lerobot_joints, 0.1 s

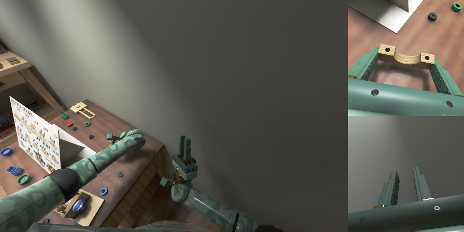R joints 14 6 -63 73 -104 -105 95, 376 -22 1037, 60 0 80, -71 -46 53, 26. L joints 33 21 -53 65 34 -126 -14, 458 364 808, 9 81 -58, 99 -11 1, 85. Torso joints 410. Base. Head 3 48. Camera 122 4 1446, 67 3 -74, 5 -100 0
{"right_j1.pos": 13.6, "right_j2.pos": 6.0, "right_j3.pos": -63.3, "right_j4.pos": 73.4, "right_j5.pos": -104.1, "right_j6.pos": -105.0, "right_j7.pos": 95.0, "right_grip.pos": 23, "left_j1.pos": 33.3, "left_j2.pos": 20.7, "left_j3.pos": -53.2, "left_j4.pos": 65.4, "left_j5.pos": 34.1, "left_j6.pos": -125.9, "left_j7.pos": -14.5, "left_grip.pos": 77, "t1.pos": 409.9, "forward.pos": 0.0, "left.pos": 0.0, "turn_left.pos": 0.0, "pan.pos": 3.0, "tilt.pos": 47.7}

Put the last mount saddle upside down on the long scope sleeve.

{"right_j1.pos": 13.6, "right_j2.pos": 6.0, "right_j3.pos": -63.3, "right_j4.pos": 73.4, "right_j5.pos": -104.1, "right_j6.pos": -105.0, "right_j7.pos": 95.0, "right_grip.pos": 23, "left_j1.pos": 32.6, "left_j2.pos": 21.3, "left_j3.pos": -51.1, "left_j4.pos": 68.7, "left_j5.pos": 35.1, "left_j6.pos": -129.8, "left_j7.pos": -14.2, "left_grip.pos": 69, "t1.pos": 409.9, "forward.pos": 0.0, "left.pos": 0.0, "turn_left.pos": 0.0, "pan.pos": 3.0, "tilt.pos": 47.7}
